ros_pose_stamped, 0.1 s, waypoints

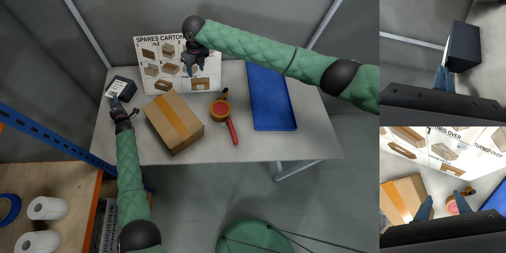R 926 -146 204, 1 0 -100, 5 -100 0, 52. L 1109 234 76, 99 -15 0, 0 0 -100, 0. Base. Camera 414 157 845, 40 -19 -90, -52 -85 -6
right_pose: {position: {x: 0.9261, y: -0.1464, z: 0.2038}, orientation: {x: 1.000, y: 0.026, z: 0.003, w: 0.000}}
right_gripper: {position: 0.0519}
left_pose: {position: {x: 1.1093, y: 0.2342, z: 0.0759}, orientation: {x: -0.459, y: 0.536, z: -0.538, w: 0.461}}
left_gripper: {position: 0.0000}
base: {forward: 0.0000, left: 0.0000, turn_left: 0.000}

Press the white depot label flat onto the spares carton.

right_pose: {position: {x: 0.9265, y: -0.1457, z: 0.2042}, orientation: {x: 1.000, y: 0.027, z: 0.006, w: 0.001}}
left_pose: {position: {x: 1.1072, y: 0.2365, z: 0.0862}, orientation: {x: -0.460, y: 0.535, z: -0.538, w: 0.461}}
base: {forward: 0.0003, left: 0.0000, turn_left: 0.000}
